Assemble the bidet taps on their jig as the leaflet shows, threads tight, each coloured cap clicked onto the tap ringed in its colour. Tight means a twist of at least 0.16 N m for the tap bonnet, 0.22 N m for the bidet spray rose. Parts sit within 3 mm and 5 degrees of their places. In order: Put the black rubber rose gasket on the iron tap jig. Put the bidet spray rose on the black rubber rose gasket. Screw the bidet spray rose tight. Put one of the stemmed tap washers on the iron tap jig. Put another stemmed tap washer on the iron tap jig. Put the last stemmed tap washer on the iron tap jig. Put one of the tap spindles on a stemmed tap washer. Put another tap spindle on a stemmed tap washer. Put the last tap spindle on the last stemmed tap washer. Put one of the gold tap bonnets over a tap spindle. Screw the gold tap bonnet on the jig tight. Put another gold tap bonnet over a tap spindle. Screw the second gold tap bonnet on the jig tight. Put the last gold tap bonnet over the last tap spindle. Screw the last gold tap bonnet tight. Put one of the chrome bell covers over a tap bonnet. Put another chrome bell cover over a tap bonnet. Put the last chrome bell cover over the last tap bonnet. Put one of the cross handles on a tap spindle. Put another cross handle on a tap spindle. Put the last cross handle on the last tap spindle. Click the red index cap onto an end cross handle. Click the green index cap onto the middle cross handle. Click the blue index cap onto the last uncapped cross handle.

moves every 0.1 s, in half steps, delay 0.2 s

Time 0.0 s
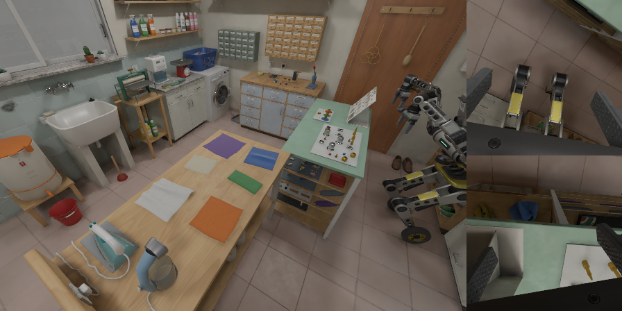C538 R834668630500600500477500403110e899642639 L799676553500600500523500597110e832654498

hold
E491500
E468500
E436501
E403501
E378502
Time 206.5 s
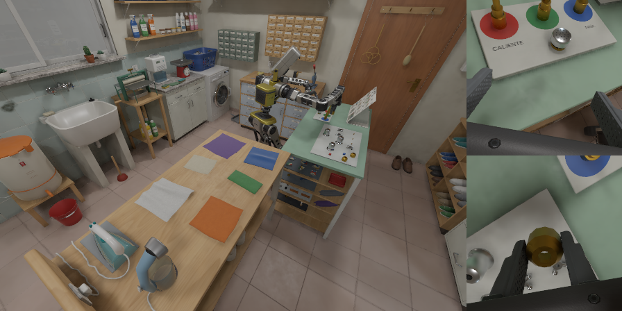C538 R728701667500600500571500571037e680662619 L717711755534563430410500456110e627670809

R525496568500462500500
R527498565500464498500
R529502565500464498500
R529498567502462500500
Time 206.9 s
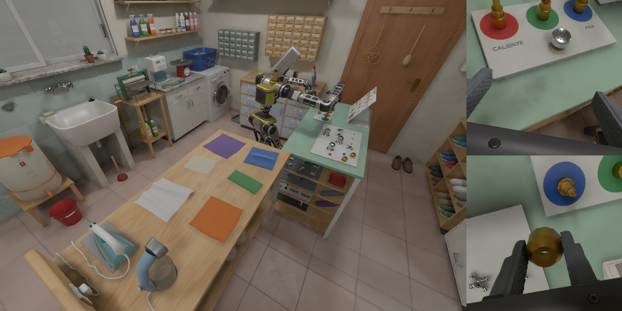C538 R734700682500600500548500588037e691667631 L717711755534563430410500456110e628669809

R528496569500462500500e533496560
R526496570500464500500e531482560
R528496569500464500500e528482561
R530498569502462500500
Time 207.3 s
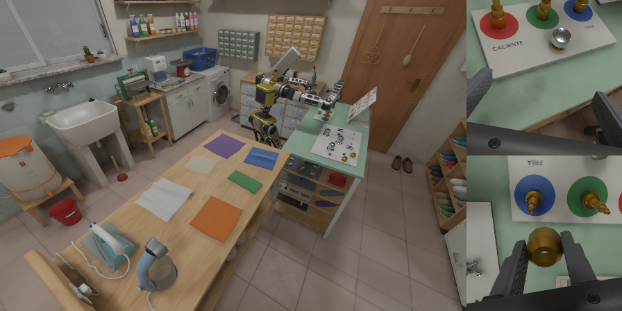C538 R740700697500600499521501598037e699667645 L717711755534563430410500456110e628670809

R530498569501462498500
R528496569500464498500
R528496569500464498500
R528496569500464500500
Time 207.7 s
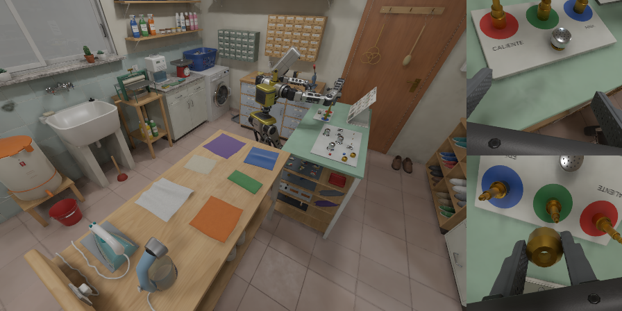C538 R746699712500600500493500600037e703665660 L717711755534563430410500456110e628670809

R527496565500464500500
R523498558500468498500
R518502547501472498500
R514512530502482500500
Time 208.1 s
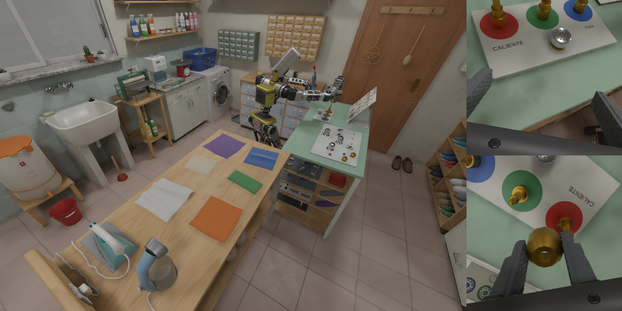C538 R752699727500600500466500594037e705661678 L717711755534563430410500456110e627670809

R508520516
R501524506500498500500
R500522502
R500514500
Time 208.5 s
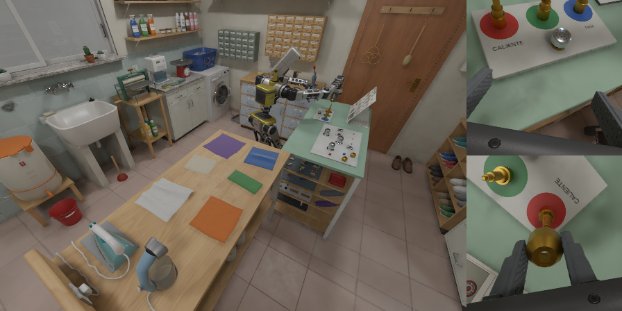C538 R755702733500600500456500590037e704662683 L717711755534563430410500456110e627670809

hold
hold
hold
R500504500
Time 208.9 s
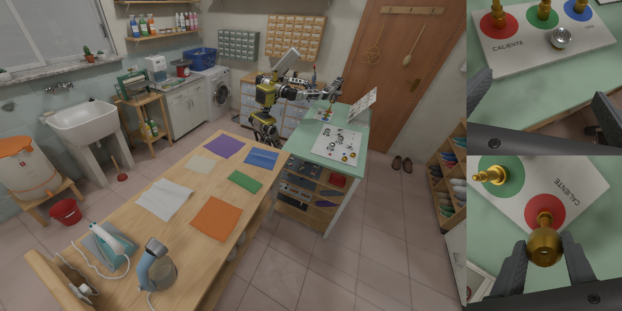C538 R754704733500600500456500590037e704663683 L717711755534563430410500456110e627670809

R500512502
R500518502
R500520502
R500522500
R500524498
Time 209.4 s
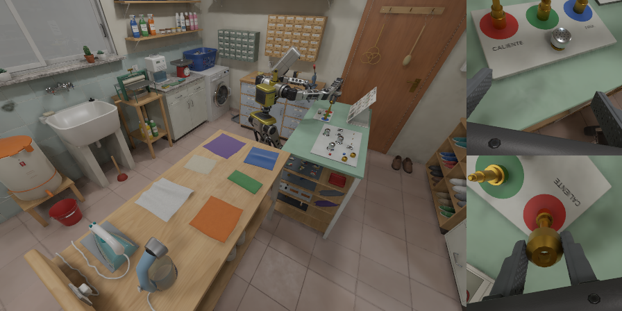C538 R755707733500600500456500590037e704665683 L717711755534563430410500456110e627670809

R500524498
R500524500
R500522500
R499518502
